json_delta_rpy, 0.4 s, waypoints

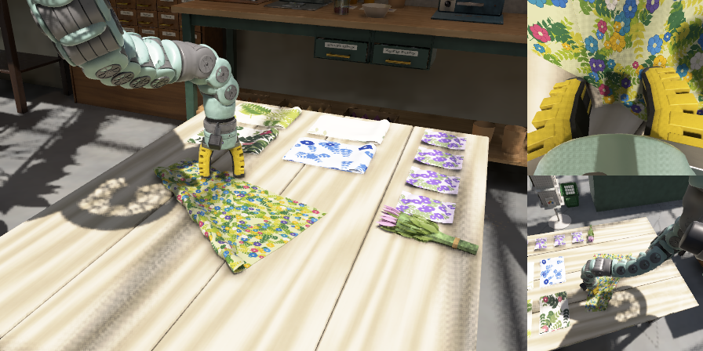R 555 194 19, 1 1 -100, -96 27 -1, 46. Camera 233 -797 513, 35 83 -44, 92 -39 2

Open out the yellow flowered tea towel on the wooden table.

{"arm": {"position": {"x": -0.7, "y": 0.2, "z": -3.8}, "rotation": {"roll": 0.2, "pitch": 0.0, "yaw": 0.0}, "grip": 0.52}}
